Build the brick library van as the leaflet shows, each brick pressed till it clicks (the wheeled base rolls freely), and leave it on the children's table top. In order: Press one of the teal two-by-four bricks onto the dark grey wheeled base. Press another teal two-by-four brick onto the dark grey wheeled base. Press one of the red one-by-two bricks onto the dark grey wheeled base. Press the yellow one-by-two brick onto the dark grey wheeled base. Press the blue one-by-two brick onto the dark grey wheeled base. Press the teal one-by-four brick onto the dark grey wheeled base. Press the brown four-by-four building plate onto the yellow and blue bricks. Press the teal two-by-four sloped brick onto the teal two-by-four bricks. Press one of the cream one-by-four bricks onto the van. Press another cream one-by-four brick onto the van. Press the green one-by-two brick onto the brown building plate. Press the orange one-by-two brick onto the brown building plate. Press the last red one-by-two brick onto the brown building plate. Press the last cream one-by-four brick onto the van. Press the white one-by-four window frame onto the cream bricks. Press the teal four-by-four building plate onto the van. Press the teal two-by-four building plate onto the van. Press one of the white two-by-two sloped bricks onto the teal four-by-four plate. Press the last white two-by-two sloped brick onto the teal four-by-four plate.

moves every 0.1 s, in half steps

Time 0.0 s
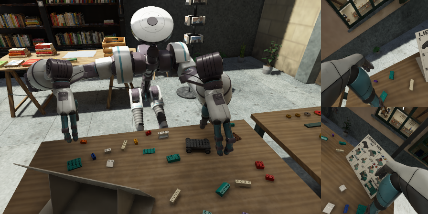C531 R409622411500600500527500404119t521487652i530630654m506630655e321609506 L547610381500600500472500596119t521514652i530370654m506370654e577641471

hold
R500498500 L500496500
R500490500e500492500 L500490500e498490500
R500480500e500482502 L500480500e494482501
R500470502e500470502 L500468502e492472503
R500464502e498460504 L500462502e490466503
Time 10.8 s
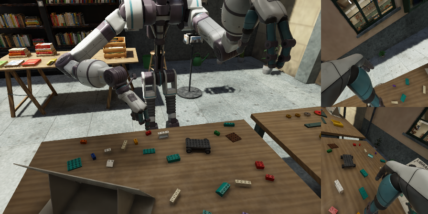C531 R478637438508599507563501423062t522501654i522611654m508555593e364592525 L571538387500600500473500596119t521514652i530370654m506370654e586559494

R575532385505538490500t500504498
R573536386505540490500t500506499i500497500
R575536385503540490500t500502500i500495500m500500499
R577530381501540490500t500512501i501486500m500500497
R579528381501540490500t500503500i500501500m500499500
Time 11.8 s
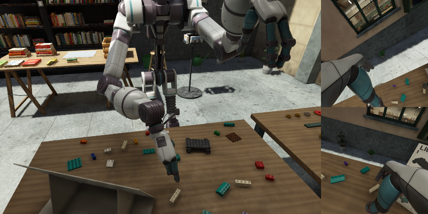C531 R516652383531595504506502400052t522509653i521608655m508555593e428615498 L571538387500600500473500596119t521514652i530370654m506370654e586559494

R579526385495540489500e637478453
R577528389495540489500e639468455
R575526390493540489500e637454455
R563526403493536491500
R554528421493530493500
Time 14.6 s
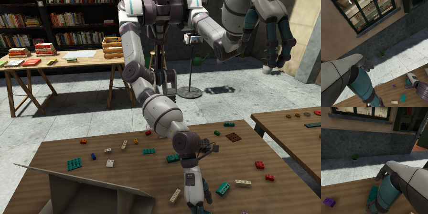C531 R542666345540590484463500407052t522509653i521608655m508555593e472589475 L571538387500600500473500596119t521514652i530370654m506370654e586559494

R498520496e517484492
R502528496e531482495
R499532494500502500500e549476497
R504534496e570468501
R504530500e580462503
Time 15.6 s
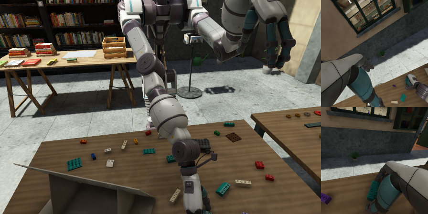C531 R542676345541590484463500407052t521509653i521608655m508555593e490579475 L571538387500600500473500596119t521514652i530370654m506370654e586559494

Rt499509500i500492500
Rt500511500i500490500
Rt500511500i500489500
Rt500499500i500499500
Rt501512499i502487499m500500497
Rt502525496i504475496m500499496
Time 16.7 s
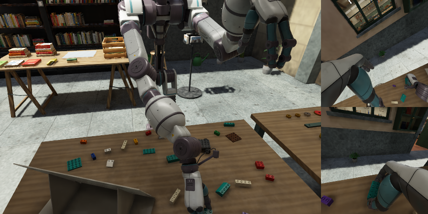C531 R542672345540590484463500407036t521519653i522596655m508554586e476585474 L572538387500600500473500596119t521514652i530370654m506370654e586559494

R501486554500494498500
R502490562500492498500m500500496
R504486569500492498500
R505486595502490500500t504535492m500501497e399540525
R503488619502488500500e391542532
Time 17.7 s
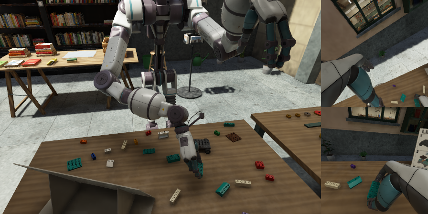C531 R543664396542590490479499402037t522519653i522596655m508556579e427606489 L571538387500600500473500596119t521514652i530370654m506370654e586559494

R511478642502486500500e438516536
R511478642504486498500e446514535
R509482641504486498500e453514534
R506486631502486500500e459514532
R505490613502486500500e469512527
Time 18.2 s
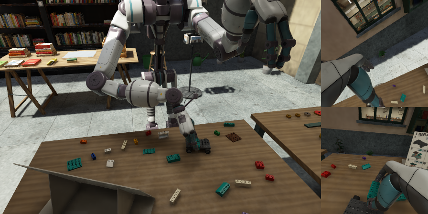C531 R545658431544590495489499401037t522519653i521596655m508556579e414610498 L571538387500600500473500596119t521514652i530370654m506370654e586559494

R505500577502490500500e482508520
R504514545502494500500
R502524518
R501526506
R502516500
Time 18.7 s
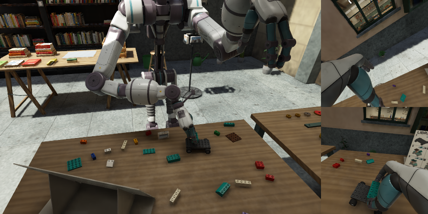C531 R545662443544590497494500400037t522519653i521596655m508556579e411613502 L571538387500600500473500596119t521514652i530370654m506370654e586559494

hold
R500500498
hold
hold
hold
hold
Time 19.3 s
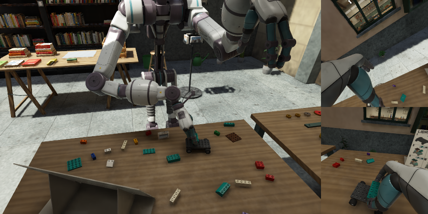C531 R546662443544590497494500400037t522519653i521596655m508556579e411613502 L571538387500600500473500596119t521514652i530370654m506370654e586559494

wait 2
R502508502
R506514503
R506520503
R502518502
R500512502
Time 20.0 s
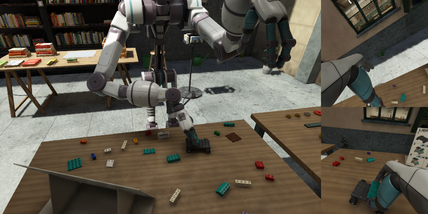C531 R546665443544590497494500400037t522519653i521596655m508556579e412614504 L571538387500600500473500596119t521514652i530370654m506370654e586559494

R500506502
hold
hold
R502504500
R502506498
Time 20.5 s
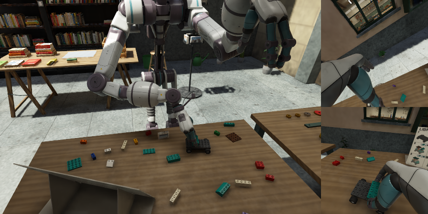C531 R546666443544590497494500400037t522519653i521596655m508556579e412614504 L571538387500600500473500596119t521514652i530370654m506370654e586559494

R500506496
R499504492
R499506492
hold
hold
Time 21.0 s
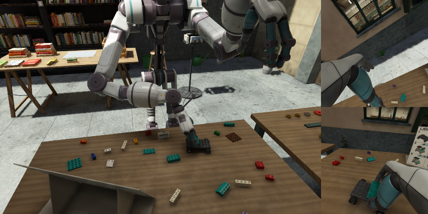C531 R547667442544590497494500400037t523519653i522596655m508556579e413614504 L571538387500600500473500596119t521514652i530370654m506370654e586559494

R498506498
R500508500
R500508502
hold
R500512500t501535492e500498496
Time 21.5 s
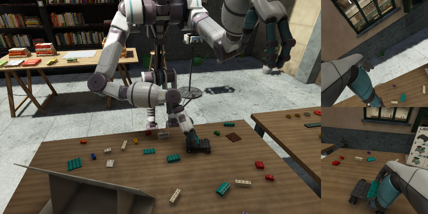C531 R547667443544590497494500400036t523519653i522596655m508556579e413615504 L571538387500600500473500596119t521514652i530370654m506370654e586559494

R500516498
R498522500
R498528500
R498532500
hold
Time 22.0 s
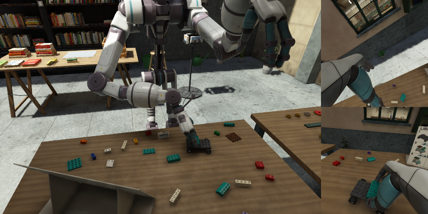C531 R547667443545589497495499400036t524519653i522596655m508556579e413614504 L571538388500600500473500596119t521514652i530370654m506370654e586559494

R498532500
hold
hold
hold
R498520502
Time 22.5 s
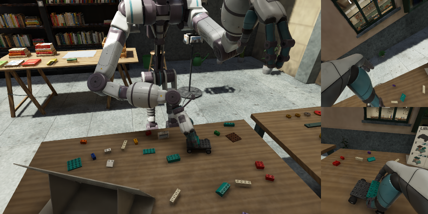C531 R547668442545589497495499400036t525519653i523596655m508556579e413614504 L571538387500600500473500596119t521514652i530370654m506370654e586560494

R498508502
R500500500
R500494498
R500490498
R500490498
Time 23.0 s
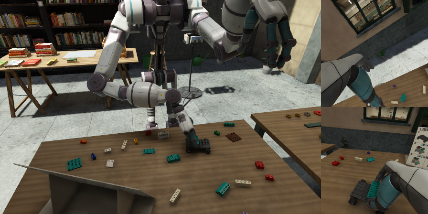C531 R546666442544590497494500400037t522519653i522596655m508556579e412614503 L571538387500600500473500596119t521514652i530370654m506370654e586559494

R500494500
hold
hold
Rt503535492
hold
hold
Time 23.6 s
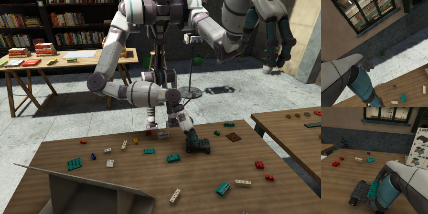C531 R546665442544590497494500400037t522519653i522596655m508556579e412614503 L571538387500600500473500596119t521514652i530370654m506370654e586559494

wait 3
R500504502
hold
R500504502
hold
hold
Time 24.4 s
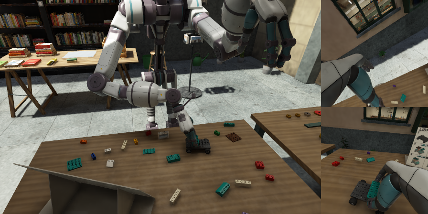C531 R546666442544590497494500400037t522519653i522596655m508556579e412614503 L571538387500600500473500596119t521514652i530370654m506370654e586559494

R498506502500500498500
R498510504
R498510504500500498500
hold
R500504500
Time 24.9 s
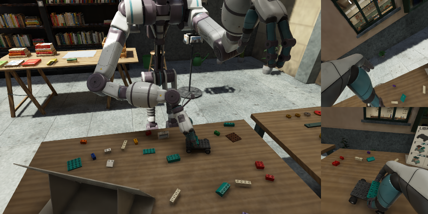C531 R546667443545589497494500400037t522519653i522596655m508556579e412615504 L571538387500600500473500596119t521514652i530370654m506370654e586559494

R500506500t504535492
R502506502
R502506504e500498498
R501506506
hold
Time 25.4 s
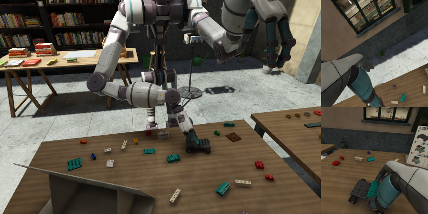C531 R546667443545589497494500400036t524519653i522596655m508556579e412614504 L571538387500600500473500596119t521514652i530370654m506370654e586559494

hold
R500508502
hold
R500508500
R500510500
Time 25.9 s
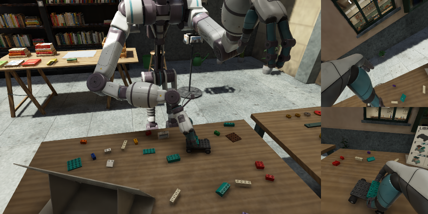C531 R546667443545589497494500400037t524519653i522596655m508556579e412614504 L571538387500600500473500596119t521514652i530370654m506370654e586559494

R500512502
R500518504
R500524504
R500528502
R500530502t499535492
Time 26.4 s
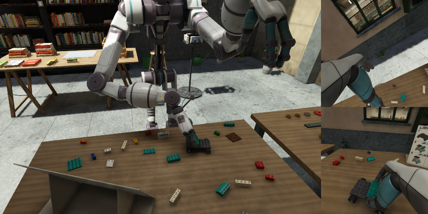C531 R546669443546589497495499400036t525519653i522596655m508556579e412615505 L571538387500600500473500596119t521514652i530370654m506370654e586559494

R500528502
hold
hold
hold
hold
hold
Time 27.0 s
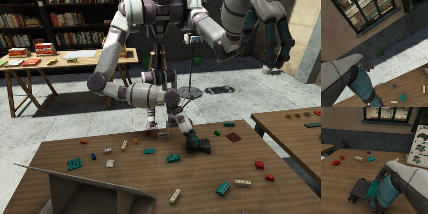C531 R546669443546589497495499400036t525520653i522596655m508556579e412615505 L571538387500600500473500596119t521514652i530370654m506370654e586559494

R500516502t499518497i501482497
R502506502t500501500i500499500
R502502500t500499500i500500501
R502500500i500499500
R502496500t500499500i500499500
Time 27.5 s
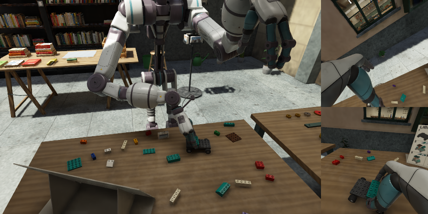C531 R546669443545589497494500400040t525518653i522599655m508556579e412615505 L571538387500600500473500596119t521514652i530370654m506370654e586559494

R502492502t500499500
R500480500t500495500i501504500m500500501e497490490
R500464500t498491500i500509500m500499506e494484483
R498436496t497492500m500498509e492478477
R498414498t497496500i499503500m500498509e492474475
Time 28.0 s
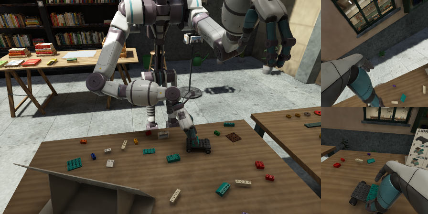C531 R546661443545589497494500400051t524510653i522607655m508555585e411613502 L571538387500600500473500596119t521514652i530370654m506370654e586559494

R498400498t498500500m500500507e493470471
R500406504m500500505e497472472
R500426504
R498452504t500501500
R500476502
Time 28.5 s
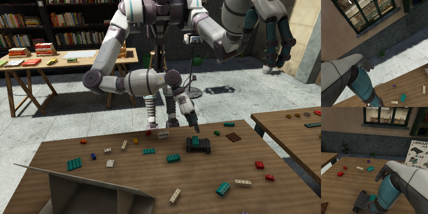C531 R546640443545589497494500400050t522509653i521606655m508554592e410607497 L571538387500600500473500596119t521514652i530370654m506370654e586559494

hold
hold
hold
B500498500
B500493500
R498502500 B500485500
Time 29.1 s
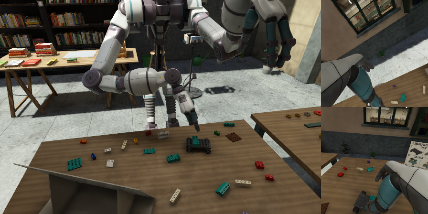C531 R546639443545589497494500400050t522510653i521606655m508554592e410607496 L571538387500600500473500596119t521514652i530370654m506370654e585559494

B499477500
B499470500
B499466499
B500465499
B500467500
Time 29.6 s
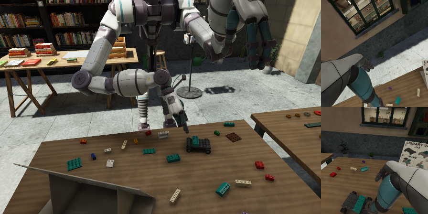C531 R530639439545589497494500400050t522510653i521606655m508554592e395607492 L556538383500600500473500596119t521514652i530370654m506370654e571559490

B500471500
B499477500
B499484500
hold
hold
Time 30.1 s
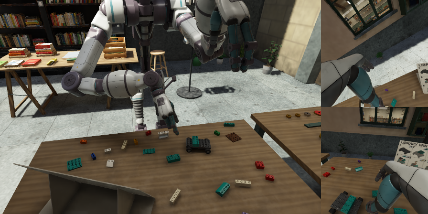C531 R520639437545589497494500400050t522510653i521606655m508554592e385607490 L545538380500600500473500596119t521514652i530370654m506370654e561559487

hold
hold
hold
hold
hold
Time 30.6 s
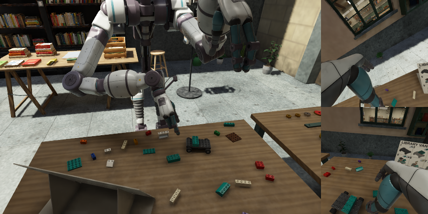C531 R521639437545589497494500400050t522510653i521606655m508554592e386607490 L546538380500600500473500596119t521514652i530370654m506370654e562559488

hold
hold
R502504496500490502500t500499500i500501500 L502500500
R501510490499476506500
R498520482499458510500
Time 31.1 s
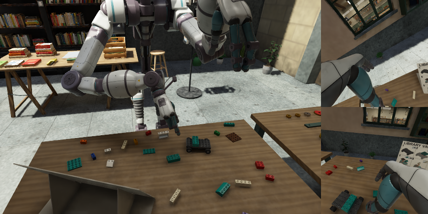C531 R521640436543590500501500400051t522509653i521607655m508554592e384605489 L546538380500600500473500596119t521514652i530370654m506370654e561559487

R496528476499444514500
R497532472497432516500e476430452
R499532472495428516500e487424447
R499532472493426513500
R498532476493426513500
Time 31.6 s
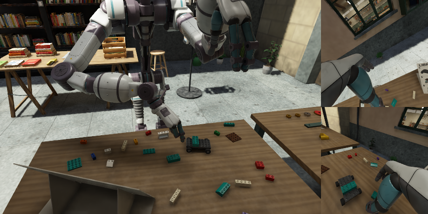C531 R520647432527595515549500413051t522509653i521607655m508554592e381589477 L546538380500600500473500596119t521514652i530370654m506370654e561559487

R496532478491428513500
R498532478489428511500
R498532478487430507500e534450459
R498534478486432505500e537464465
R498534478486432505500
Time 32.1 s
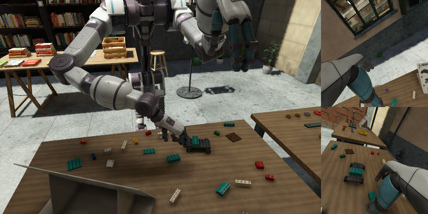C531 R519656426506599514593500463051t522509653i521607655m508554592e388577467 L546538380500600500473500596119t521514652i530370654m506370654e561559487

R498538482486432505500
R498534482484432501500
R496532482484434501500
R495528486488446499500
R499520490490462499500
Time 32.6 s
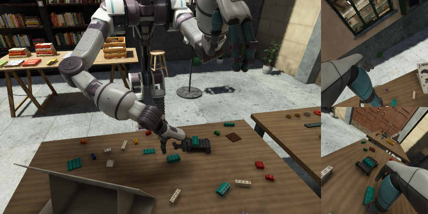C531 R518665421500600503598499518051t522509653i521607655m508554592e400581465 L546538380500600500473500596119t521514652i530370654m506370654e561559487

R499512494494480499500
R500506500
hold
hold
hold
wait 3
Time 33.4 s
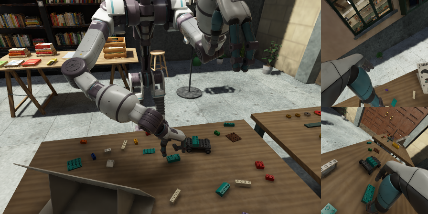C531 R518667420500600500596500527051t522509653i521607655m508554592e401582465 L546538380500600500473500596119t521514652i530370654m506370654e561559487

hold
R500498498
hold
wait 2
R498510502500498500500
R498522502
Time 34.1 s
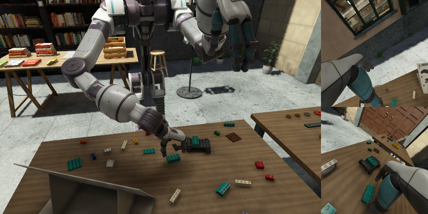C531 R518667420500600500596500527051t522509653i521607655m508554592e402582465 L546538380500600500473500596119t521514652i530370654m506370654e561559487

R496532502e510510503
R498534502e510510503
R498530500
R500528502
R500516500
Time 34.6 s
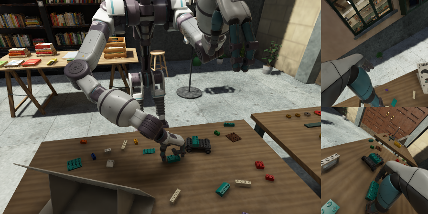C531 R517675421500600500596500527051t522509653i521607655m508554592e404585467 L546538380500600500473500596119t521514652i530370654m506370654e561559487

hold
hold
R500502502t500502500
Rt500505500i500496500
Rt500508500i500493500
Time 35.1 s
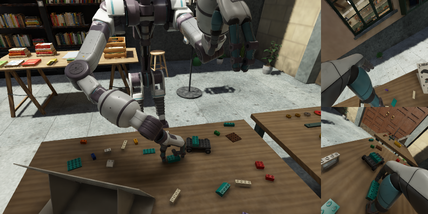C531 R517675421500600500596500527049t522511653i521606655m508554592e404585467 L546538380500600500473500596119t521514652i530370654m506370654e561559487

Rt500510500i500490500
Rt500511500i500489500
Rt500502500i500498500
Rt501513498i502487498m500500498
Rt502526495i504474495m500499496
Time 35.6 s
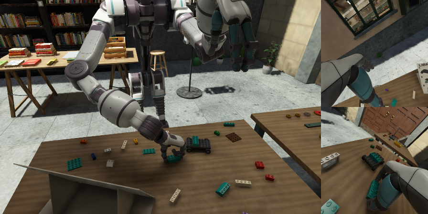C531 R517675421500600500596500527037t522518653i521598655m508554592e404585467 L546538380500600500473500596119t521514652i530370654m506370654e561559487

Rt502533493i504468493
Rt502532493m500500496
Rt502535492i504465492m500500496
Rm500500496
Rm500500496
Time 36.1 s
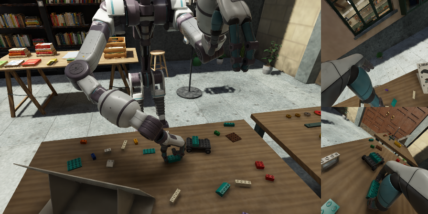C531 R517675420500600500596500527035t521520653i521597654m509553585e404585467 L546538380500600500473500596119t521514652i530370654m506370654e561559487

hold
R500490500m500500496
R500474500
R502448500500496500500
R506426505500492500500m500502498
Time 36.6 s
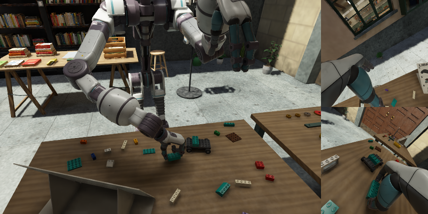C531 R517671421500600500596500528035t521520653i521597654m509553580e402583466 L546538380500600500473500596119t521514652i530370654m506370654e561559487

R513416511500480500500e502460478
R522420520502462502500e526462474
R535440531502446502500e557474475
R544470542502436502500e578488481
R548490547502430500500e594494485
